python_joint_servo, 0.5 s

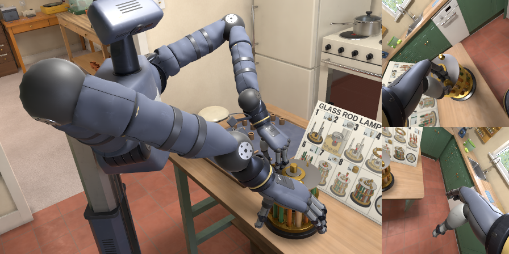R joints 7 136 -21 133 89 -22 47, 414 -372 340, 0 0 -100, 100 0 0, 96, tips 15 -12 123, 21 106 124, 4 106 125, -13 107 122, -28 104 102. L joints 109 26 -126 120 -130 35 -111, 449 7 202, 1 0 -100, -66 75 0, 12, tips 15 -32 124, 23 -60 125, 6 -59 125, -10 -43 56, -22 -42 51. Torso joints 775. Base. Camera 287 -917 892, -8 87 -49, 99 3 -11
right.servo_j([0.119, 2.370, -0.369, 2.313, 1.555, -0.390, 0.827])
right.gripper.move(0.096)
right.move_thumb(0.015, -0.012, 0.123)
right.move_index(0.021, 0.106, 0.124)
right.move_middle(0.004, 0.106, 0.125)
right.move_ring(-0.013, 0.107, 0.122)
right.move_little(-0.028, 0.104, 0.102)
left.servo_j([1.900, 0.460, -2.207, 2.097, -2.269, 0.612, -1.941])
left.gripper.move(0.012)
left.move_thumb(0.015, -0.032, 0.124)
left.move_index(0.023, -0.060, 0.125)
left.move_middle(0.006, -0.059, 0.125)
left.move_ring(-0.010, -0.043, 0.056)
left.move_little(-0.022, -0.042, 0.051)
torso.move(0.775)
base.move(0.000, 0.000, 0.000)

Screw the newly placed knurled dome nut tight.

right.servo_j([0.119, 2.370, -0.370, 2.313, 1.553, -0.389, 0.827])
left.servo_j([1.932, 0.454, -2.245, 2.076, -2.208, 0.513, -2.050])
left.gripper.move(0.000)
left.move_thumb(0.010, -0.056, 0.114)
left.move_index(0.022, -0.048, 0.120)
left.move_middle(0.005, -0.049, 0.121)
left.move_ring(-0.011, -0.042, 0.056)
left.move_little(-0.021, -0.042, 0.051)
